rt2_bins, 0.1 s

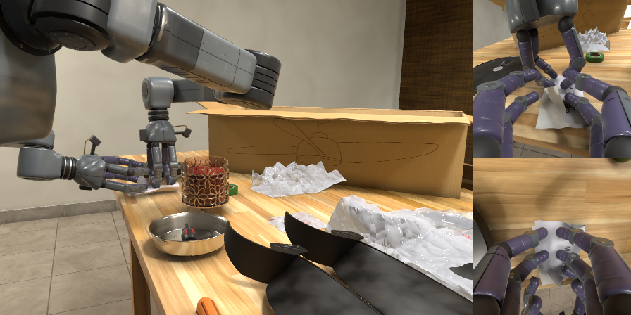R 553 -40 20, -11 -12 -99, -69 -71 16, 12, tips 22 -16 176, 22 16 176, -22 15 176, -22 -15 175. L 506 7 46, 82 -53 -23, -56 -82 -10, 46, tips 22 33 176, 22 -32 176, -22 -33 176, -22 33 176. Camera -379 -660 296, 91 38 -18, 39 -92 0

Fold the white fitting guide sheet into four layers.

0 128 128 128 128 128 128 229 127 128 129 128 128 128 128 128 128 128 128 128 129 130 128 129 128 127 178 128 128 128 128 128 128 128 128 128 128 128 128
